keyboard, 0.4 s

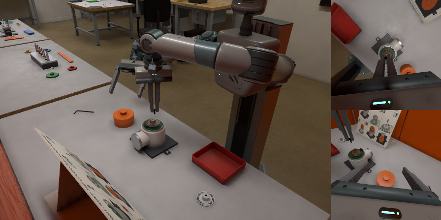R -181 507 976, -23 55 -80, -96 0 27, 128. L -41 485 803, 0 100 0, -99 0 -16, 9. Base. Camera 665, 0 52 85, 100 0 0

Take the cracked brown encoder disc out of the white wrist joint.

R> d27 r1 s20 x24 L> d44 s69 e15 x9
